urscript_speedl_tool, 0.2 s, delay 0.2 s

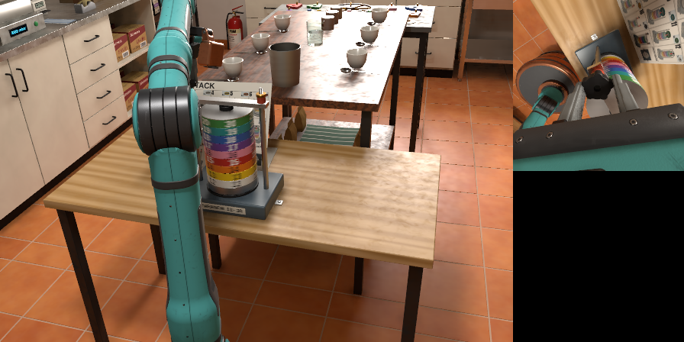R -222 506 1418, 0 100 0, 52 0 86, 41. Base. Camera 876, -3 49 87, 100 6 0

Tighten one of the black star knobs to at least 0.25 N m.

speedl(in_tool([-0.003, 0.000, 0.000, 0.00, 0.00, 0.41]), a=5)
rq_move(182)
set_base([0.000, 0.000, 0.00])
